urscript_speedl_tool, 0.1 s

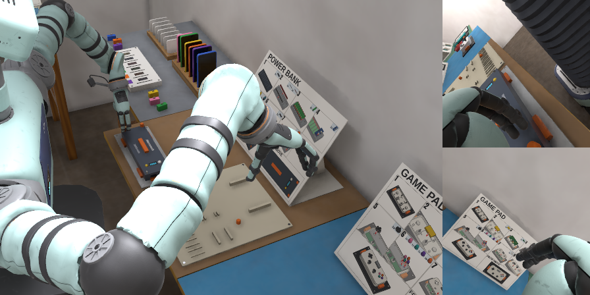R 111 575 642, 0 100 0, 97 0 24, 81, tips 13 -10 103, 18 89 104, 3 89 105. L -294 1011 1344, 0 100 0, -44 0 90, 25, tips 13 -21 105, 20 -58 106, 5 -59 105. Base. Camera 1064, 1 63 77, 100 -2 0

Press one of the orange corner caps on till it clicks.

speedl(in_tool([-0.003, -0.003, -0.001, 0.00, 0.00, 0.00]), a=5) # right
rq_move(0) # right
set_thumb([0.000, 0.000, 0.000]) # right
set_index([0.000, 0.000, 0.000]) # right
set_middle([0.000, 0.000, 0.000]) # right
speedl(in_tool([0.000, 0.000, 0.000, 0.00, 0.00, 0.00]), a=5) # left
rq_move(175) # left
set_thumb([0.000, 0.000, 0.000]) # left
set_index([0.000, 0.000, 0.000]) # left
set_middle([0.000, 0.000, 0.000]) # left
set_base([0.000, 0.000, 0.00])
